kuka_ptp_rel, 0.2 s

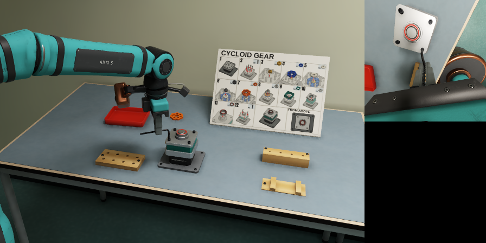R joints 37 -4 112 0 72 -151, 498 -323 141, 0 1 -100, -91 -40 0, 4. Camera -499 -557 749, 86 14 -49, 15 -99 -1

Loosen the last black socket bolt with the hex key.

PTP_REL {A1 -0.48, A2 0.19, A3 -0.39, A4 -0.43, A5 0.45, A6 4.60}
GRIP(0.0)
